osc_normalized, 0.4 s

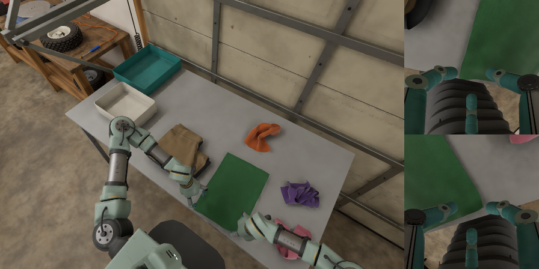R 370 -116 894, 6 18 -98, -84 -52 -15, 49, tips 0 -33 146, 28 17 146, -28 17 147. L 365 129 898, 6 -27 -96, 81 -55 21, 49, tips 0 33 146, 28 -16 146, -28 -16 146. Base. Camera 97 -106 1959, 45 33 -83, 59 -81 0

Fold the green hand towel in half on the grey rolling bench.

[-0.034, 0.037, -0.050, -0.088, 0.097, -0.320, 0.30, 0.000, 0.000, 0.000, 0.000, 0.000, 0.000, 0.000, 0.000, 0.000, -0.062, -0.061, -0.074, 0.160, 0.135, 0.428, 0.31, 0.000, 0.000, 0.000, 0.000, 0.000, 0.000, 0.000, 0.000, 0.000, 0.000, 0.000, 0.000]
